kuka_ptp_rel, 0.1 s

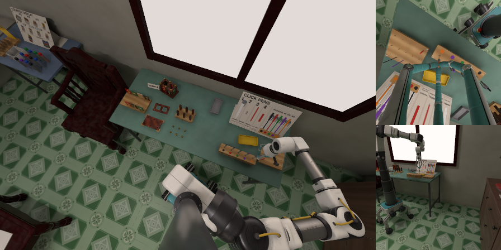R joints 73 51 -97 95 -103 71 120, 483 -218 935, 0 0 -100, -29 96 0, 1, tips 0 -6 199, 6 4 199, -7 4 199. Torso joints 539. Base. Head 39 69. Camera 19 26 2037, 28 23 -93, 63 -78 -1

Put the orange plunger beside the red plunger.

GRIP(0.0)
